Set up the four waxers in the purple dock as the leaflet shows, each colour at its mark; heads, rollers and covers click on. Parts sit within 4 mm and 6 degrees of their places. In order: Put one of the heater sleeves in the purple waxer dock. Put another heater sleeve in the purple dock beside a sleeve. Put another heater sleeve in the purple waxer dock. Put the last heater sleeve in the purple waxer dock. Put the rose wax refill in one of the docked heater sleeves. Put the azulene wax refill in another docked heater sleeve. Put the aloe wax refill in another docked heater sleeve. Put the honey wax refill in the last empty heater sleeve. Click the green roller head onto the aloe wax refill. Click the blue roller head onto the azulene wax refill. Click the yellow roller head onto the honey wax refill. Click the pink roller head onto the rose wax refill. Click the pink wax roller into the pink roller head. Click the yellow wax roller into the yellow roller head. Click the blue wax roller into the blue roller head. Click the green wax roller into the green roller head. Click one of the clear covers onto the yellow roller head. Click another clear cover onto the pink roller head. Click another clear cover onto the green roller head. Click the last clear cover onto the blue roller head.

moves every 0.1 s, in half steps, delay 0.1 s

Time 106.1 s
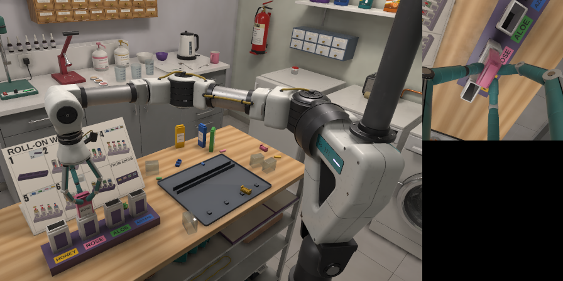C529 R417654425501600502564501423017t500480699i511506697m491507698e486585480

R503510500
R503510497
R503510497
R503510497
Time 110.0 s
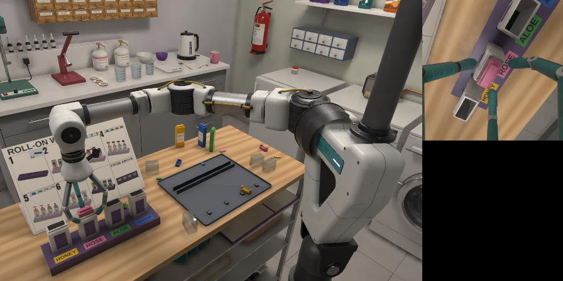C529 R417668426501600502564501423056t500467699i530517699m469518699e486591479

Rt500501500i497499500m505498500
Ri498499500
hold
hold
R503476497
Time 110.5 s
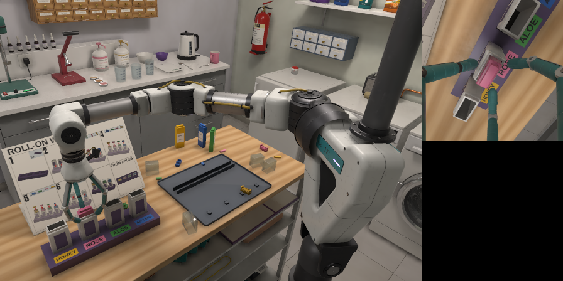C529 R417668425501600502564501423050t500469700i527516699m473516699e486591479

R506452500500502500500
R513428512499506501500
R524420533499510501500t500499500i501501500m499500500
R537432560499516501500
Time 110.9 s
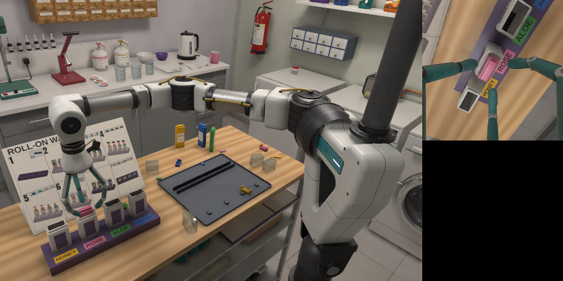C529 R418660427500600502562501422050t500469700i527516699m473516699e486588481

R547452583497522500500
R552476598497526500500
R555490606499530499500
R557500608500530500500
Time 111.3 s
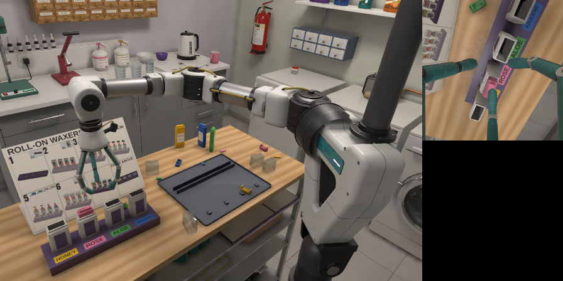C529 R425652442499600500551501414052t500468700i528516699m472516699e494585495

R558502606501532499500
R558500606501532499500
R556498605501532499500
R555498606500530500500
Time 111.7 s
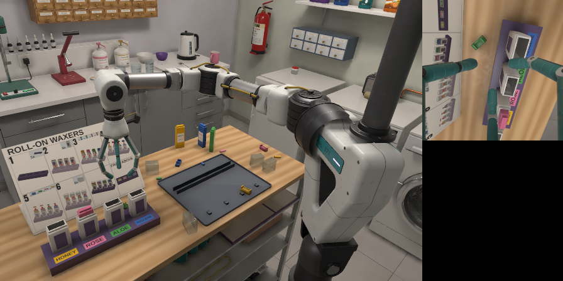C529 R436653462499600501532501405052t500468700i528516699m472516699e507586511

R555500606500530500500
R557500608499530499500
R555498606500532497500
R556498605501532499500
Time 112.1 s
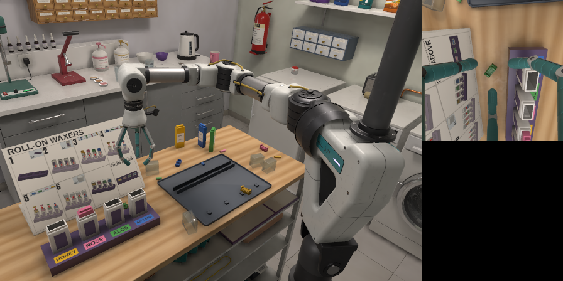C529 R446653482499600500514500401052t500468700i528516699m472516699e522585522

R556498605501530499500
R556498605500530500500
R556498605500532500500
R558500606500532500500
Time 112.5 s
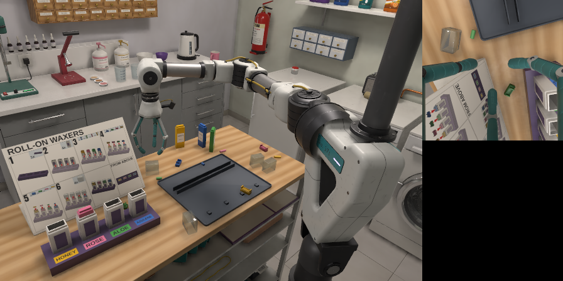C529 R456653501500600500494500400052t500468700i528516699m472516699e538584530

R557500608501532499500
R555500609500530500500
R554500608500530500500
R555500606500530500500
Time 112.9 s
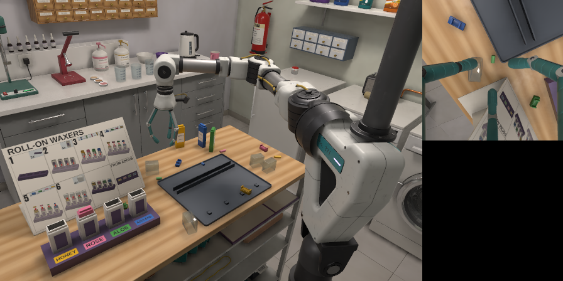C529 R466654521500600500475500403052t500468700i528516699m472516699e552582535

R556498605503532500500
R556498605503532500500e556496510
R558498606500532500500
R558500606500530500500
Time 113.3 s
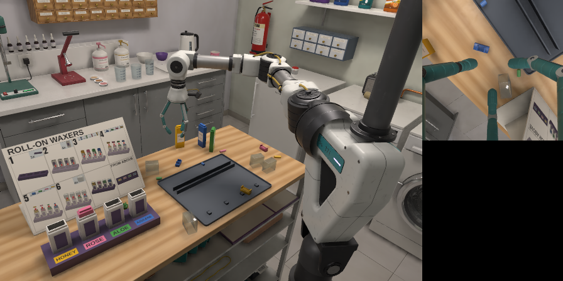C529 R476654541500600500456500410052t500468700i528516699m472516699e564580537

R558500606500530500500
R555502603501530501500
R554502605501532501500
R555500606503532500500e511504502
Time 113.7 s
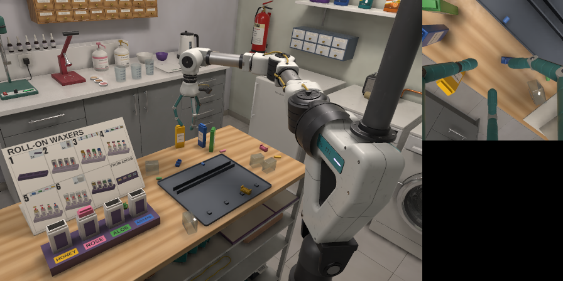C529 R485655560500600500440500420052t500468700i528516699m472516699e572578538

R555500606501530499500
R549504598500524500500
R543512587500518500500
R532516569503512500500
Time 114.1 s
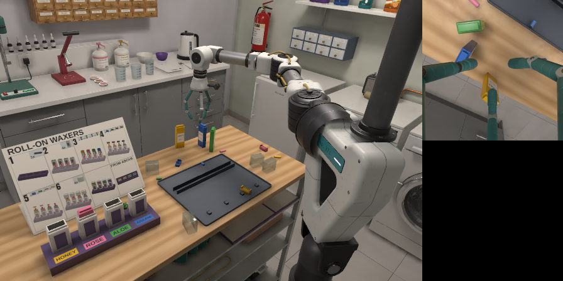C529 R495656579500600499427500432052t500468700i528516699m472516699e575579538

R523516553503506500500
R513514536
R510510522
R505506510
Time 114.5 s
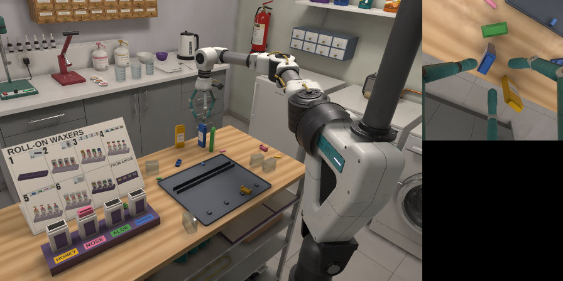C529 R499659589500600500424500435052t500468700i528516699m472516699e573579538

R504502504
hold
hold
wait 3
R501496496
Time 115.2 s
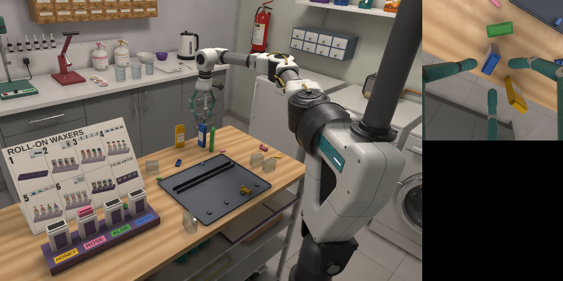C529 R499660590500600500424500435052t500468700i528516699m472516699e572579538

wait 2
R500504494t500502500i498499500m503499500
R500514494t500507498i491495498m509495498
R501528496500498500500t500502500i498499500m503499500
R500536497t500498501i502501501m498501501
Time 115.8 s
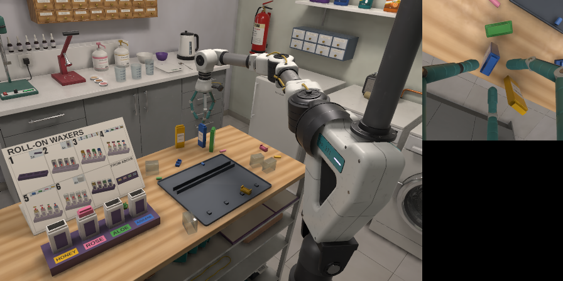C529 R499662590500600500424500435041t500472698i523514698m477513698e572579538

R500538497t500496501m495503501
R500536497
R501530496
R501522496
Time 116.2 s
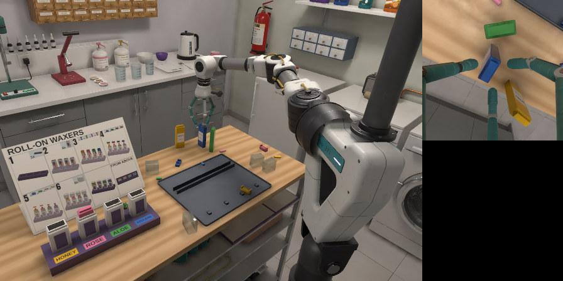C529 R498669590500600500425500434050t500469699i527516700m473516699e571580538

R504514496
R503508497
hold
R501500496
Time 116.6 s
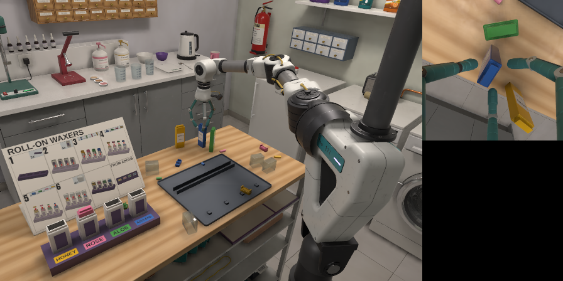C529 R498672590500600500425500434050t500469699i527516700m473516699e570580538

hold
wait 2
Rt500505500i495497500m504498500
hold
Rt500505500i495497500m504498500
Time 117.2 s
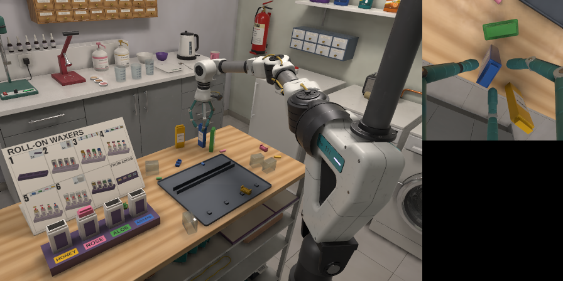C529 R498673590500600500425500434045t500471699i525514700m475515699e570580538

Rt500505500i495497500m504498500
Rt500505500i495497500m504498500
Rt500505500i495497500m504498500
Rt500505500i495497500m504498500
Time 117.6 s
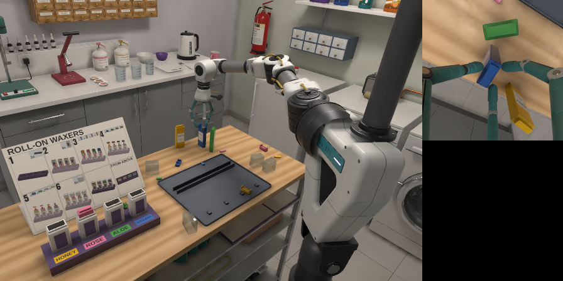C529 R498673590500600500425500434032t500478699i518511700m480512699e570580538

Rt500505500i495497500m504498500
Rt500499500i500499500m504497500
Rm504497500
R503498497m504497500
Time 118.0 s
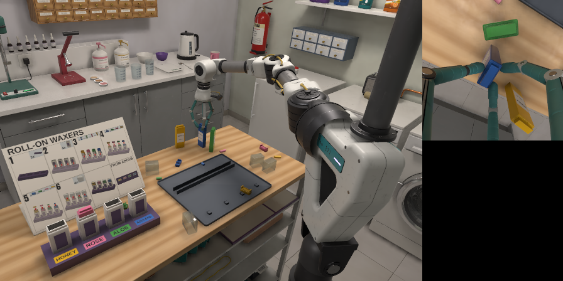C529 R498673590500600500425500434027t500479700i516510700m484510699e570580538

Rm504497500
Rm504497500
Rm505497500
Rm505496500
Rm505496500
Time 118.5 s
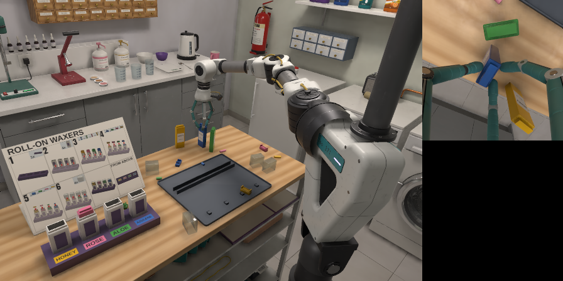C529 R498673590500600500425500434025t500477700i517509700m488508700e570580538

Rm506495499
Rm507495499
Rm507495499
Ri498499499m503497498
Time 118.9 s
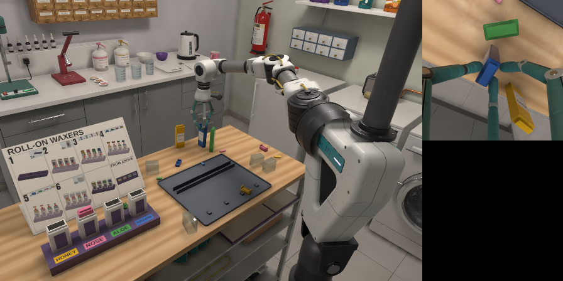C529 R498673590500600500425500434023t500477700i517509700m491506701e570580538

Rt500510497i488493496m512491494
Rt500519494i478488491m521485488
Rt500524491i474486488m527481484
Rt500524492i481488491m522481487
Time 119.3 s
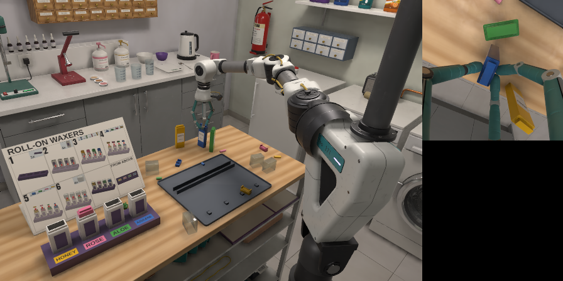C529 R498673590500600500425500434013t500478699i508505697m498507699e570580538

R501484496t500524492m521480487
R501464496t500522492i482487491m520479487
R503434494
R502406491e503500500
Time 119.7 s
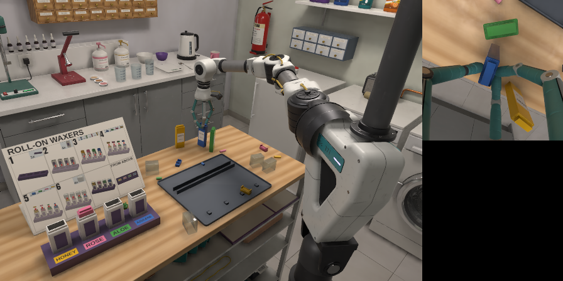C529 R498671590500600500425500434012t500479699i508505697m500507698e570580538

R499390480t500523493m519478488
R493388466
R485394451
R477402436500496500500i482487491m518477487
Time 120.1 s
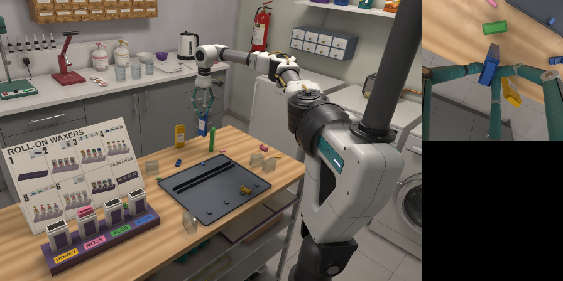C529 R498653588500600500424500434012t500479699i508505697m500506698e574579538

R472420424500490500500
R468444410500482500500
R468468398501474499500e487506502
R466482388501466499500m517476488e486508501
